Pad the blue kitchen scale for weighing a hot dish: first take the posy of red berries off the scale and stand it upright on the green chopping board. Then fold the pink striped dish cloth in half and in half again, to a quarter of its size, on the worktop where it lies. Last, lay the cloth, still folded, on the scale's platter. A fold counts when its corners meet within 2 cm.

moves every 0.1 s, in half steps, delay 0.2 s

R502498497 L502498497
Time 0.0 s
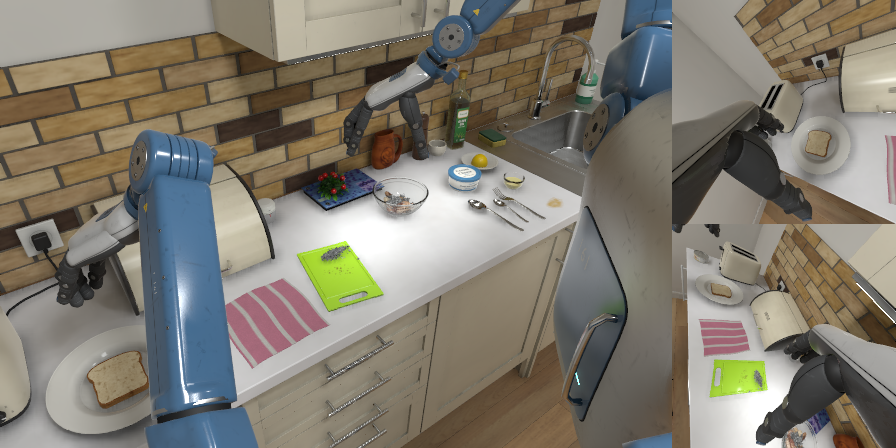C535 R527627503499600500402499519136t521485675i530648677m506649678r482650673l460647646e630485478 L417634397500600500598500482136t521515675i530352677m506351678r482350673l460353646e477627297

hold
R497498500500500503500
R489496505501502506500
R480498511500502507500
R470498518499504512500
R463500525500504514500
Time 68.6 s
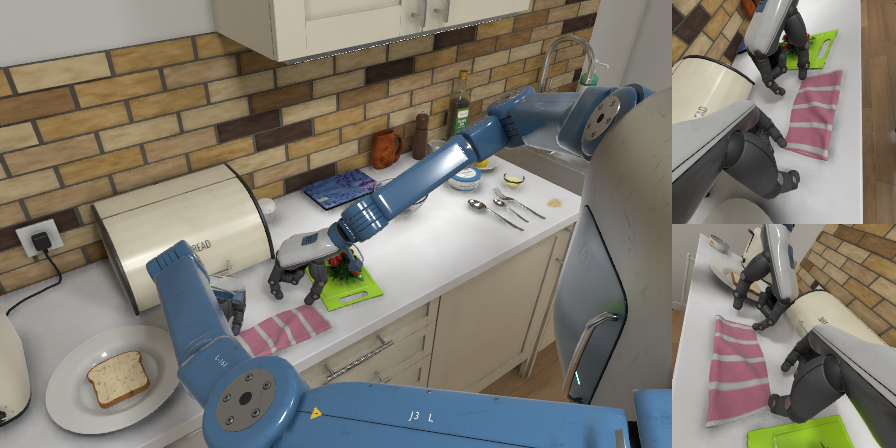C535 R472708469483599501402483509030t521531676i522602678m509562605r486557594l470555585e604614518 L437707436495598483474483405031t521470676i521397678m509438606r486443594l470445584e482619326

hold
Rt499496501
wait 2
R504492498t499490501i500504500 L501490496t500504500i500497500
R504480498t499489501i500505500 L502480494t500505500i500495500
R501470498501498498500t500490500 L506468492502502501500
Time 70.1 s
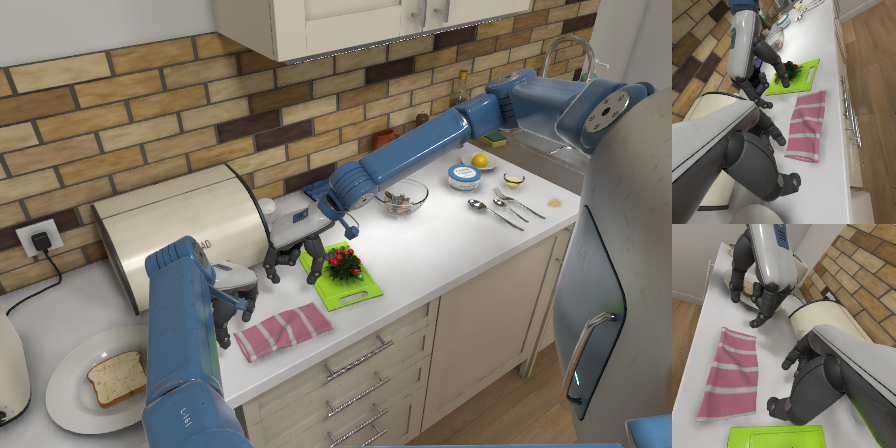C535 R472692469495600501400495496038t521525676i521607678m509562605r486557594l470555585e602604521 L445691430490600499462495408038t521474676i521392678m509438606r486443594l470445584e474618304

L506492495502502497500
hold
hold
R502496497
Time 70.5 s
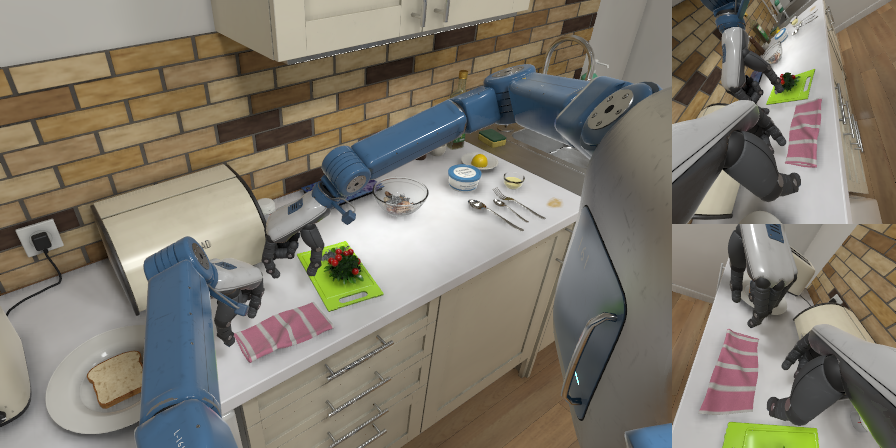C535 R473688469500600500400500491038t521525676i521607678m509562605r486557594l470555585e601602521 L447688428491600503458499409038t521474676i521392678m509438606r486443594l470445584e474618298

R501498496500498500500 L507498497502504501500
R499500492498492499500 L514500500504510505500
R495504487496486499500 L525504503509518509500
R493506485494482498500 L534506504511526512500
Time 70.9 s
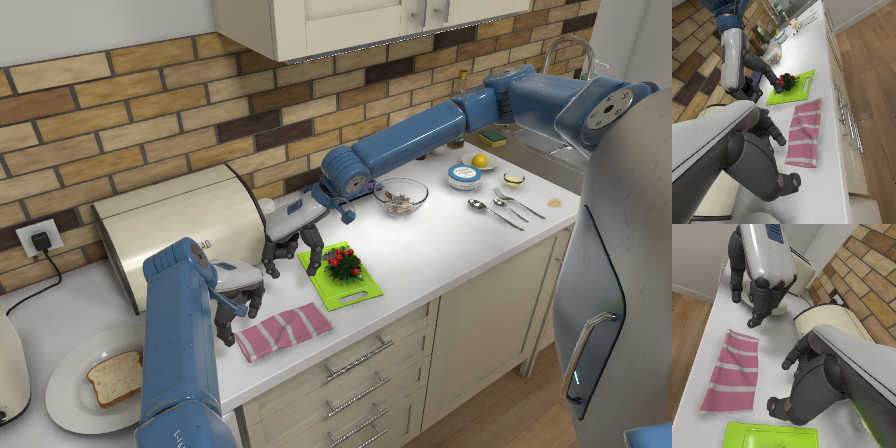C535 R472688469500600500401500490038t521525676i521607678m509562605r486557594l470555585e601602521 L448688428491600504456500410038t521474676i521392678m509438606r486443594l470445584e474619298

R492508484494480498500e480506498 L538508505512532514500
R491508481492476497500 L540506506514534515500
R489508480492474497500 L540508506515532513500
R489510480492474497500 L540508506515532513500e509518501
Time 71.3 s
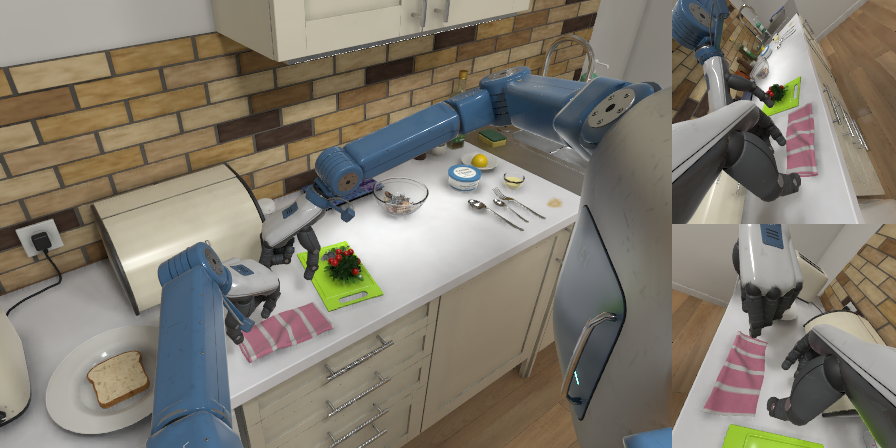C535 R471690466502600496403501476038t521525676i521607678m509562605r486557594l470555585e598603521 L454689430484598514440501420038t521474676i521392678m509438606r486443594l470445584e475622296

R489510480491476499500 L538508505512532514500
R491510481491478499500 L535510505512532514500
R491514481494484498500 L535514505512532514500
R489520480496490499500 L530514506512530514500
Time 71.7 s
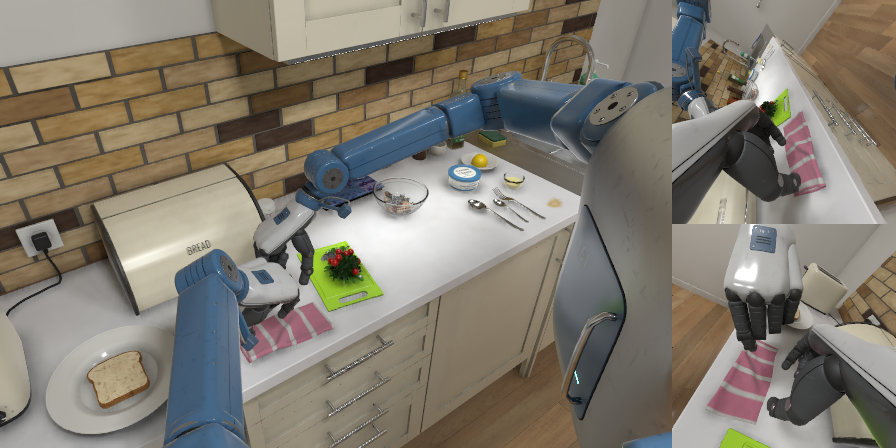C535 R469692462506599491409501459038t521525676i521607678m509562605r486557594l470555585e593605520 L461691433479594528423501436038t521474676i521392678m509438606r486443594l470445584e476626294

R487524474498494499500 L529518511510524510500
R487528474 L533530519
R486528475 L533538523502504501500
R489528480500500500500 L526536526
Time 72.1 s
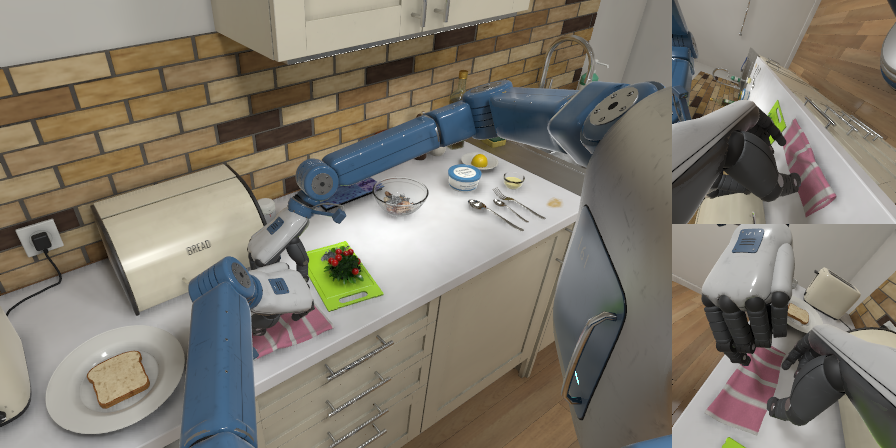C535 R466697457508599489412501452038t521525676i521607678m509562605r486557594l470555585e589610518 L467695436478589539413499451038t521474676i521392678m509438606r486443594l470445584e479630295

R492518484 L517526517
R497506490 L510512507
hold
hold
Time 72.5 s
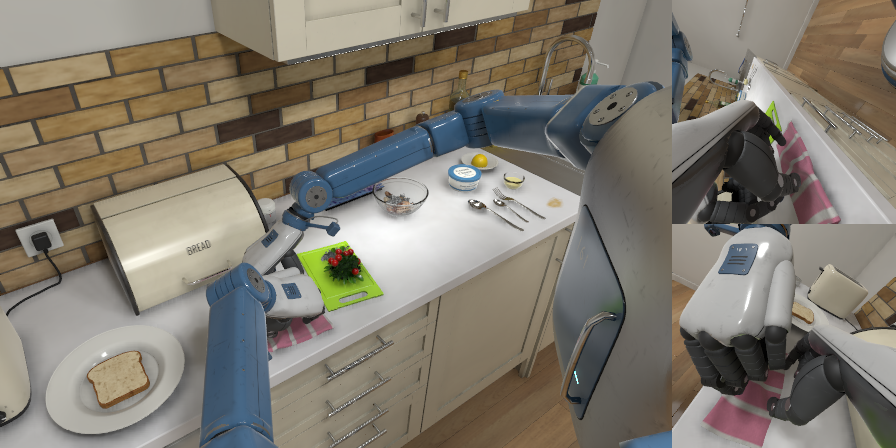C535 R464702454508599488412502452038t521525676i521607678m509562605r486557594l470555585e585614516 L471702440478589539412499452038t521474676i521392678m509438606r486443594l470445584e482634300

hold
R500512493 L498512496
R501526488 L495524494e505506511
R501532488499500502500 L495530494
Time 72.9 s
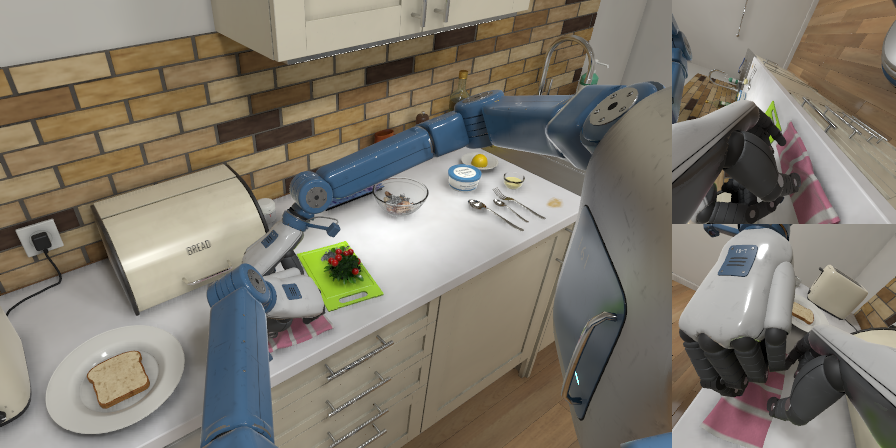C535 R464702454508599489412501452038t521525676i521607678m509562605r486557594l470555585e584614516 L471702440478589539412499452038t521474676i521392678m509438606r486443594l470445584e482635300

R500524493 L496522495
R502518497 L501518496
R502514497 L502514497
R502508497 L502508497
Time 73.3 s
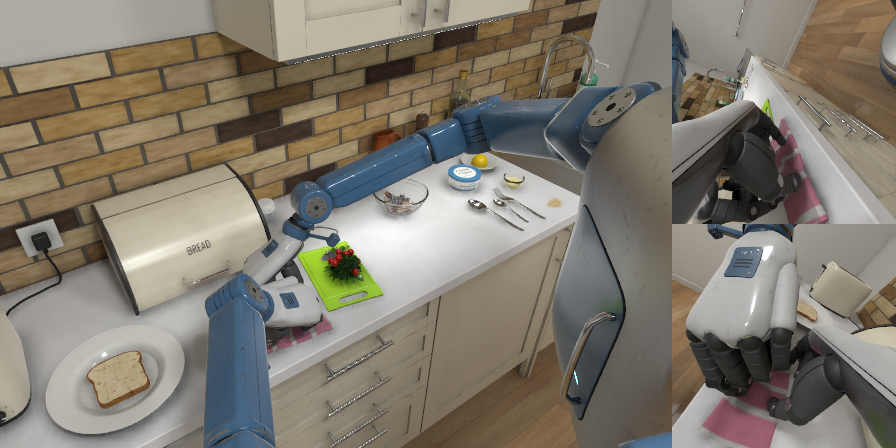C535 R463708452507599488412500452038t521525676i521607678m509562605r486557594l470555585e584617515 L470708440478589539412499452038t521474676i521392678m509438606r486443594l470445584e483636300

R502502497
Rt500501500
hold
Lt501499500
R502504497 L501504498
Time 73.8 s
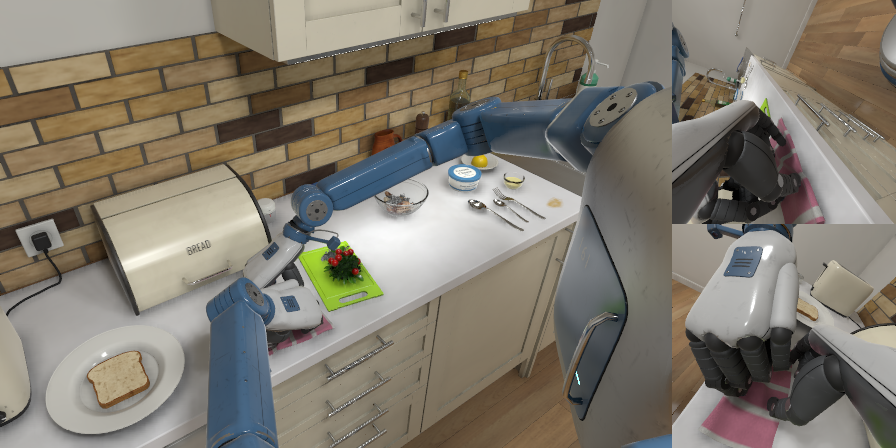C535 R463709452507599488412501452038t521525676i521607678m509562605r486557594l470555585e583618514 L470709440478589540412500452038t521475676i521393678m509438606r486443594l470445584e484637300

R502506497 L501506498i501500500
R502508497 L500508497t502499501
L500508497
Li501500501
Rt501502501
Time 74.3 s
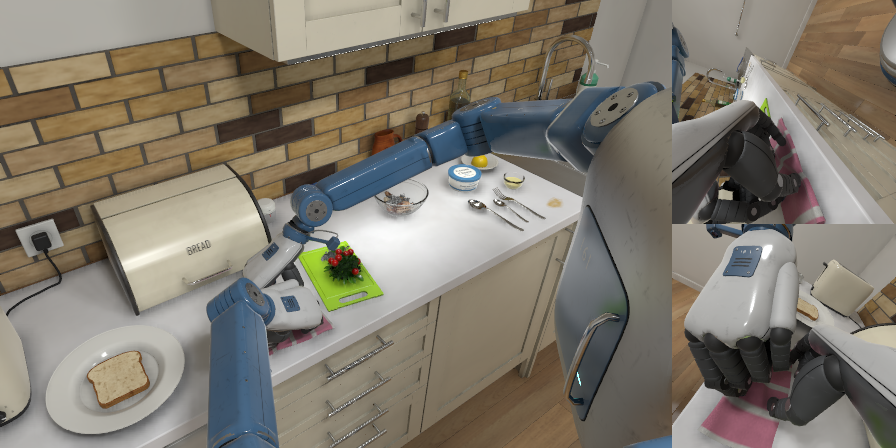C535 R463709452507599488412501452038t521525676i522607678m509562605r486557594l470555585e583618514 L470709440477589540412499452038t521474677i521393678m509438606r486443594l470445584e484637300

Lt502499500
Rt500503500i500499500 Lt501496500i500502500
Rt500505500i500496500 Lt501493500i500506500
Rt500506500
Ri500496500 Lt501493500i500507500
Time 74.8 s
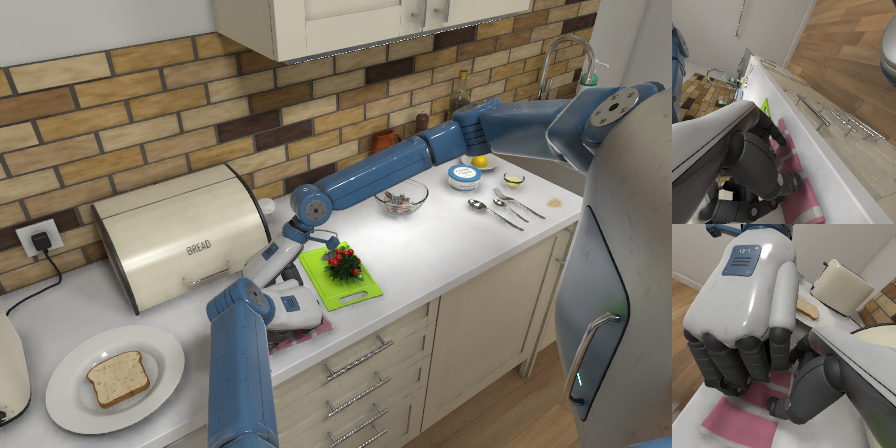C535 R463709453508599489412501452037t522526677i522607678m509562605r486557594l470555585e583618514 L470709440478589540412499452037t521474677i521393678m509438606r486443594l470445584e484637300

Rt500506500i500496500 Lt502493499i501507499
Ri499496500 Lt502493499i501508499
Rt499506499i500496500 Lt502494500
Rt499506499i500496500
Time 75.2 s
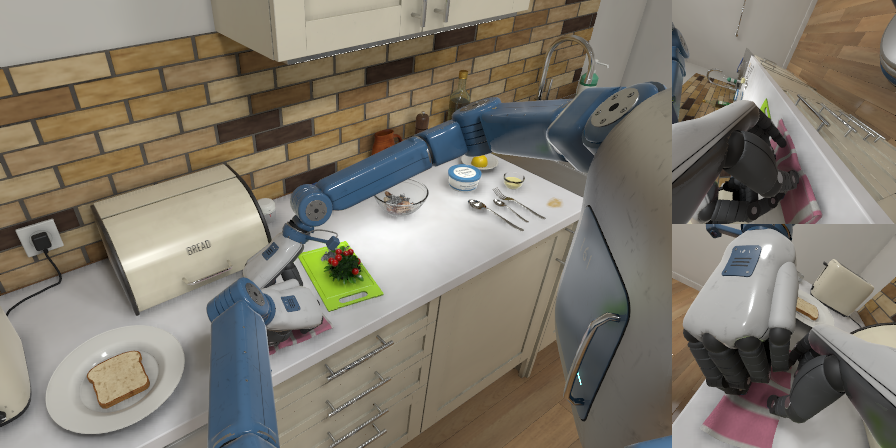C535 R463709453508599488412501452032t522529677i522603678m509562605r486557594l470555585e583618514 L470709440478589540412500452030t519468677i520396678m509438605r486443594l470445584e484638300

Rt499505500i500495500 Lt502495500
Lt502494500i501505500
Rt499504500i500495500
Rt499505500i500495500 Lt502494500
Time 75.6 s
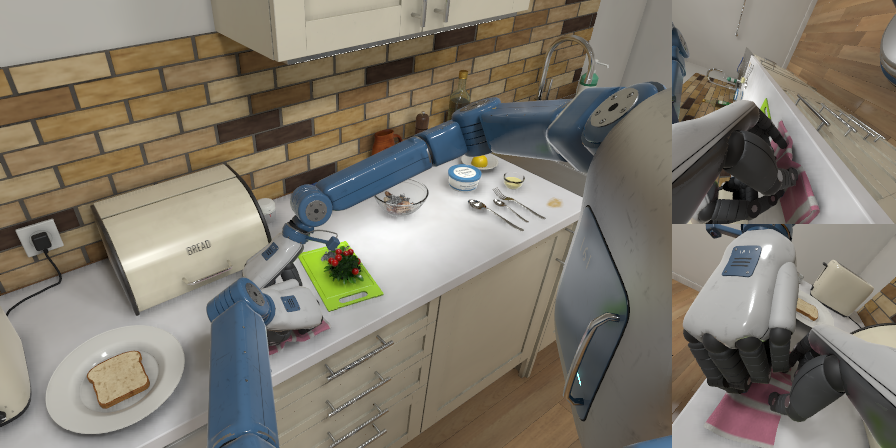C535 R463709452507599488412501452025t522534676i521599678m509562605r486557594l470555585e583618514 L470709440478589540412499452024t519464677i521399678m509438605r486443594l470445584e484638300

Ri500495500 Lt502494500i501506500
Rt499505500i500495500 Lt502494500
Rt499505500i500495500 Lt502493499i501507499
Rt499505500i500495500 Lt502493499i501508499
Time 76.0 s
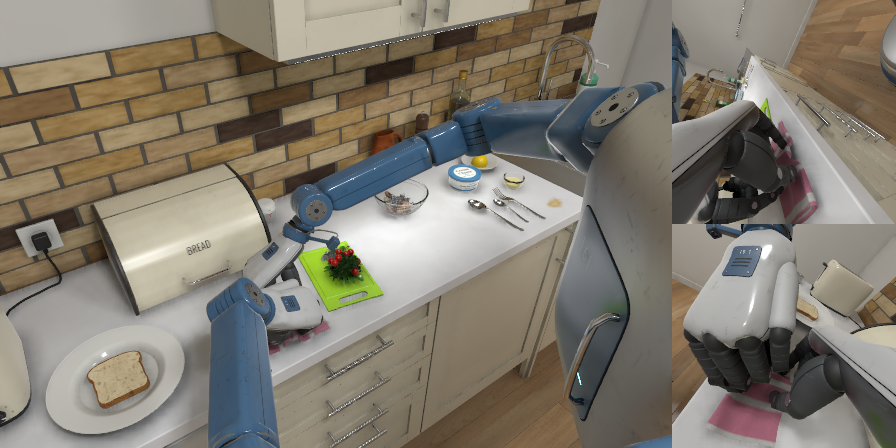C535 R463709453507599488412501452019t522537677i522593678m509562605r486557594l470555585e583618514 L470709440478589540412500452018t519459677i521401678m509438605r486443594l470445584e484638300

Rt499506500i500495500
Rt499506500i500495500 Lt501496500
Rt500506500i501494500 Lt501496500i500506500
Rt500506500i501494500 Lt501496500
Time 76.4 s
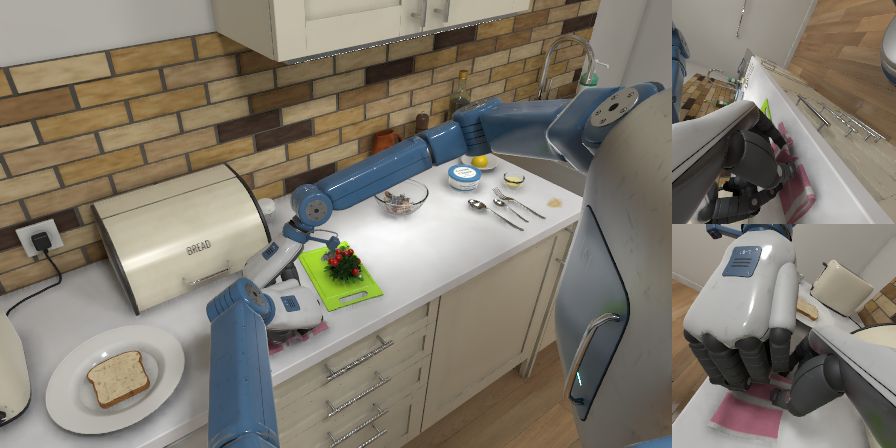C535 R463709453507599488412501452011t522542677i522587678m509562605r486557594l470555585e583618514 L470709440478589540412500452010t520452677i521404678m509438605r486443594l470445584e484638301

Rt500506500i501494500 Lt501495500i501507500
Rt499506500i500494500 Lt501496500i501509499
Rt499506500i501494500 Lt501496500i501510499
Rt499506499i501494499 Lt501496500i502510499
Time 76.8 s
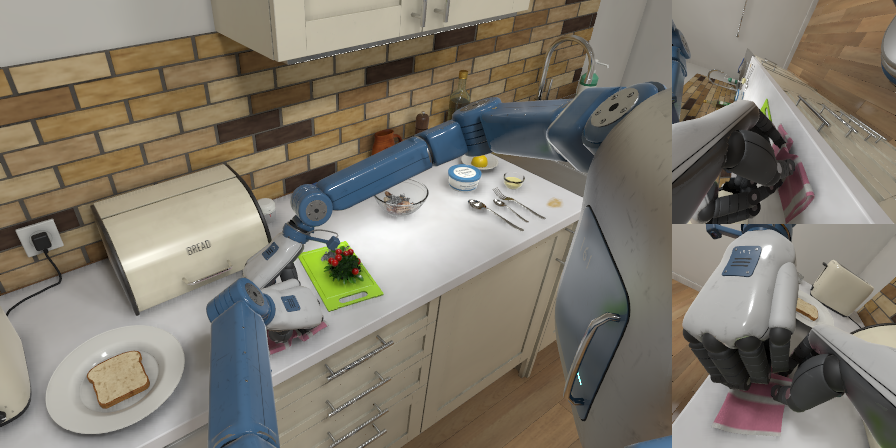C535 R463709453507599488412501452001t522548677i523580679m509562605r486557594l470555585e583618514 L471709440478589540412500452004t520448677i521406679m509438605r486443594l470445584e484638300

Ri501494499 Lt500496500i501509499
Rt499509497i501492497r500500499 Lt500496500i501510499
Rt501523492i504478491m500500496r500500496l500501497 Lt500496500i501510499
Rt503537485i507465483l501500496 Lt500495500i501511499
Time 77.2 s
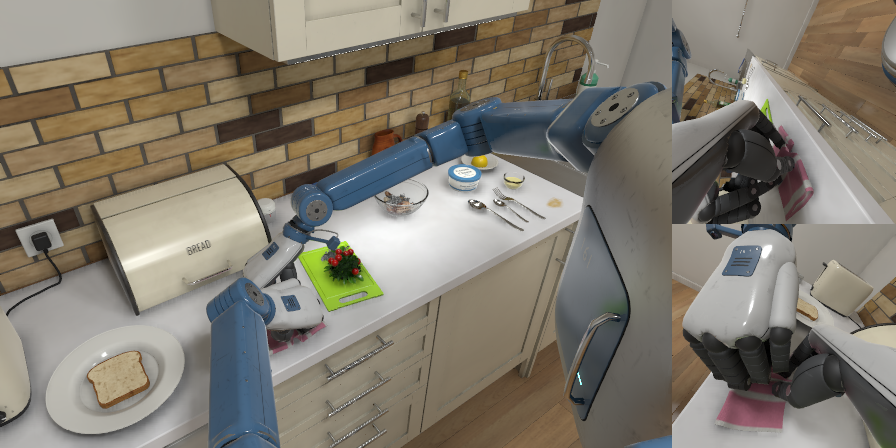C535 R463709453507599488412501452000t523552677i523575679m509562605r486557594l470555585e583618514 L471709440479589540412501452000t521443677i521411679m509438606r486443594l470445584e484638301

Rt503540482i507461480m500500495r500500496l501501496 Li502512499
Rm500500495r500500496l501501496 Li502513498
Rr500500496 Lt500497499i502515496
Rm500500496r500501496l500501497 Lt502483494i504524493m500500498r500500498l500500499
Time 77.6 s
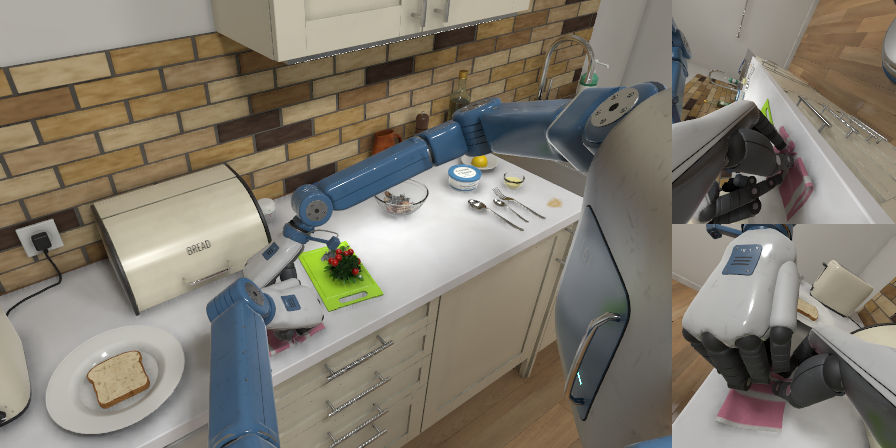C535 R463709452507599488412500452000t523554677i524574678m509562601r486557590l470556581e583618514 L471709440479589541412501452000t521439677i522416681m509438606r486443594l470445584e484638300

Rm500500496r500501496l500501497 Lt504469487i507537485m500501495r500500496l500500496
Rm500500496r499501496l500501497 Lt505458480i509547478r500500496l501499496
Rm500500496r499501496l500501497 Lm500500495r500500496l501499496
Rm500501497l500501497 Lm500500495r500500496l501499496
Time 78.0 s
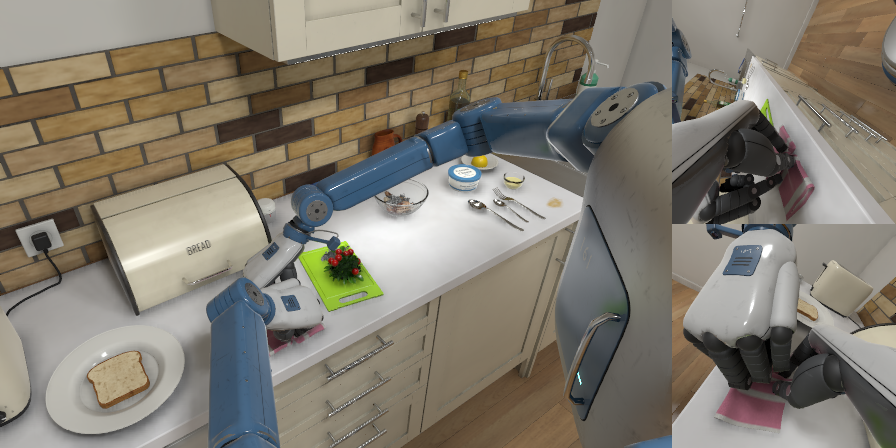C535 R463709452507599488412500452000t523554677i524574678m509562595r486558585l470558576e583618514 L471709440478589540412501452000t521440678i522419680m509438603r486443592l470444583e484638300

Rm500501497r500502498l500501498 Lm500500496r500499496
Rm500502498 Lm500500496r500499496l500499497
Rr500502499 Lm500500496r500499496l500499497
Lm500500496r499499496l500499497
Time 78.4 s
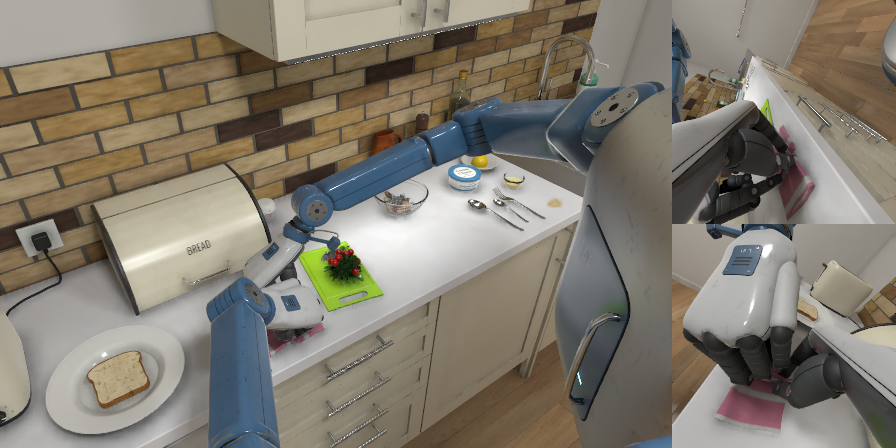C535 R463709452507599488412500452000t523554677i524574678m509563590r486559581l469559573e583618514 L471709440478589540412501452000t521440677i522419680m509439597r486443586l470443577e484638300

Lm500499496r499499497l500499497
Rr499501499 Lr500498498l500499498
Lm500498498r500498498
Ll500499499
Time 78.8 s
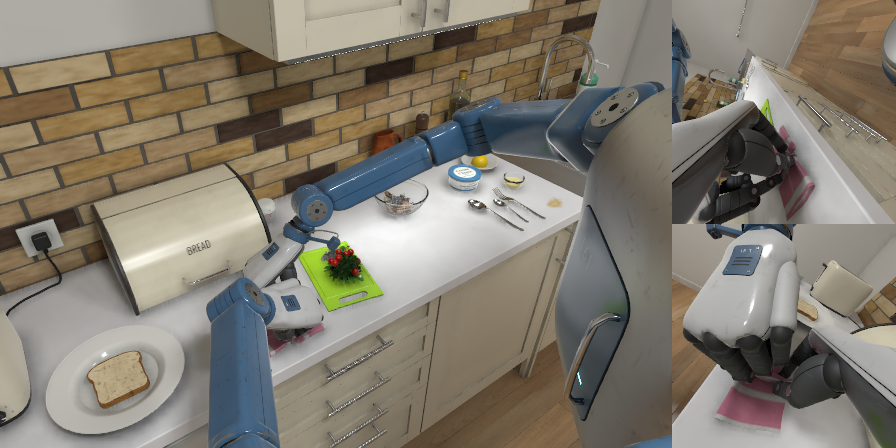C535 R463709452507599488412500452000t523554677i524574678m509564589r486560580l469559572e583618514 L471709440478589540412501452000t521440677i522419680m509438591r486442582l469442574e484638300

Lm500499499r499498499
hold
R502500497 L497504493
R502482497 L497486493
R502464497 L497468493
R501448496 L498450496t504461482i508544480r500500499
